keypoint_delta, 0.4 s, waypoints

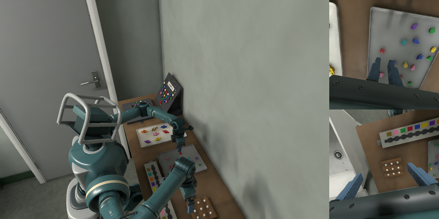R 43 888 504, 0 100 0, -31 0 95, 110. L 37 1058 925, -1 100 0, 24 0 -97, 19. Base. Camera 1124, -3 63 78, 100 5 0

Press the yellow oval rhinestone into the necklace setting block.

R500500500500500500500500500 L554504417503501499504501500 B500500500
